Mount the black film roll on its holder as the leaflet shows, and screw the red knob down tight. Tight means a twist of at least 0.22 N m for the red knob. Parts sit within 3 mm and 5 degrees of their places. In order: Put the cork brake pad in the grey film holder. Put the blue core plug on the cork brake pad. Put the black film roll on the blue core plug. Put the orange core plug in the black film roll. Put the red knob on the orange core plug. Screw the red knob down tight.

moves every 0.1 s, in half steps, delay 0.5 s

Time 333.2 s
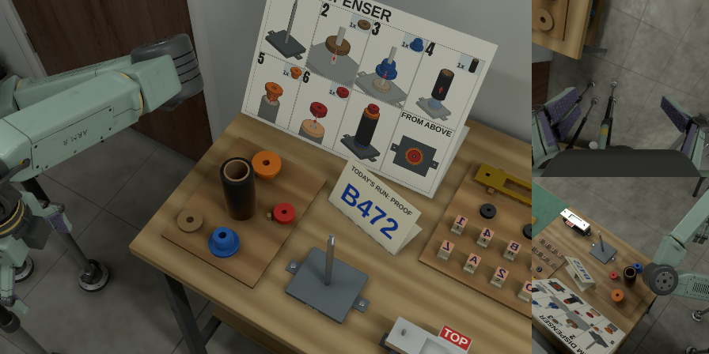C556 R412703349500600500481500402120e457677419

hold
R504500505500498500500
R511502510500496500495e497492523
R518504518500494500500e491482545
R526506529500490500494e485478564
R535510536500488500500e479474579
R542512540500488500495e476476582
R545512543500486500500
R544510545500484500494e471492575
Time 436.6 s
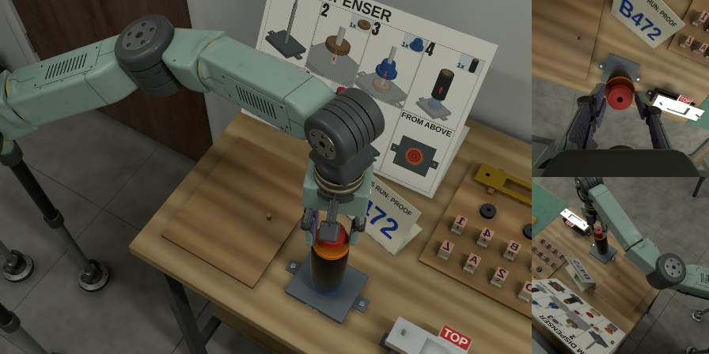C556 R518702361500600500599500488048e454668418

R500498500500396500500
R500500500500394500500
R500500500500408500500
R499500502500448500500
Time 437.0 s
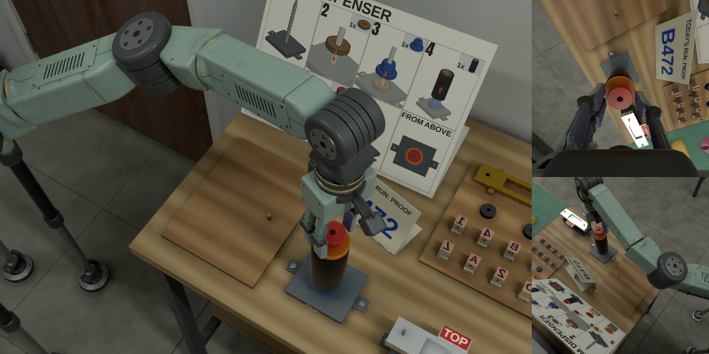C556 R518702361500600500578500562048e453667418

hold
hold
R500500500500502500460
R500500500500500500460
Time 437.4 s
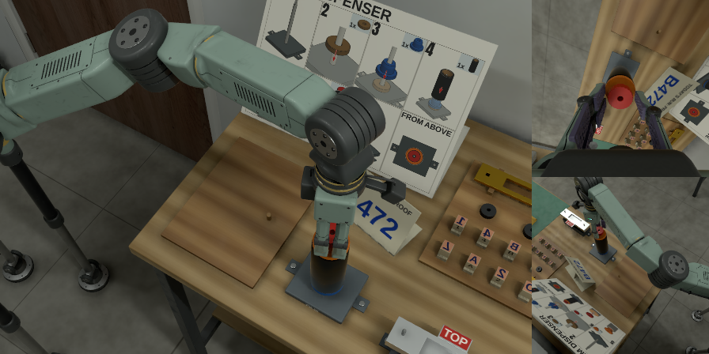C556 R518702361500600500508500600048e452665418

R500500500500500500460
R500500500500500500460
R500500500500500500490
R500500500500500500490
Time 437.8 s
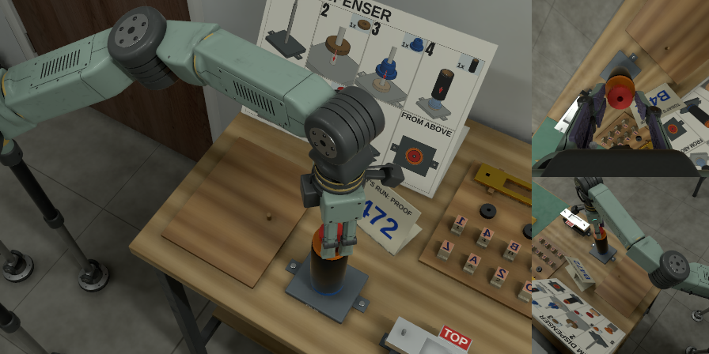C556 R518702361500600500485500599048e452664418

R500500500500500500490
hold
hold
hold
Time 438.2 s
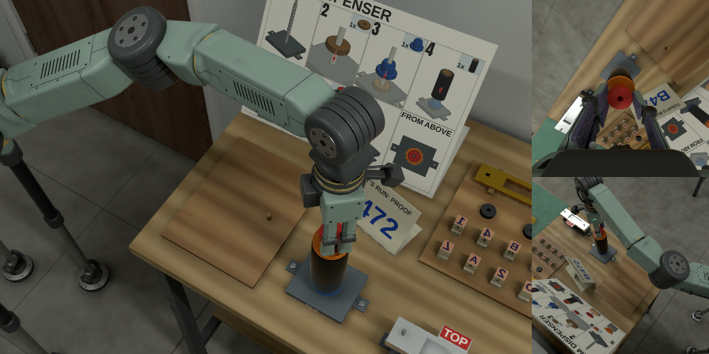C556 R518702361500600500485500599038e452664418

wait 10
R500500500500504500500
R500500500500516500500
R500500500500526500500
R500500500500530500500
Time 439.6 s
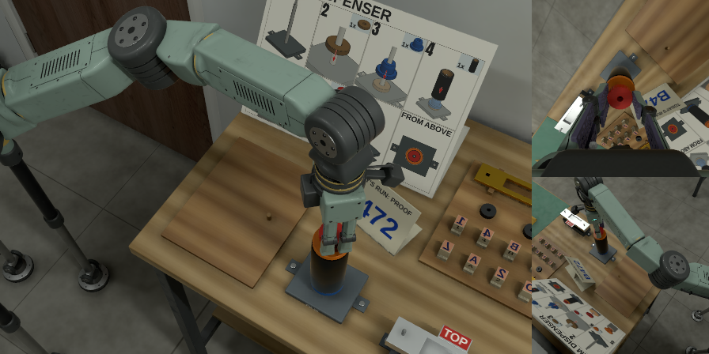C556 R518702361500600500485500599038e452664418

R500500500500532500500
R500500500500532500500
R500500500501530498500
R500500500500530500500
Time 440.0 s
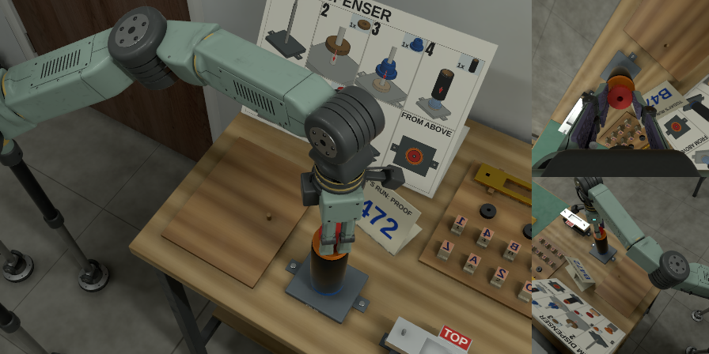C556 R518702361500600500493500600038e452665418

R500500500500530500500
R498500499500530500500
R500500500500530500500
R500500500500530500500
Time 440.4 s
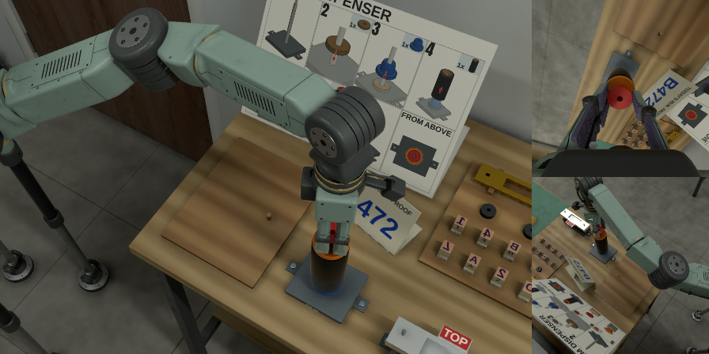C556 R518702361500600500517500599038e452665418

R500500500500530500500
R500500500500530500500
R498500499500530500500
R498500499500530500500
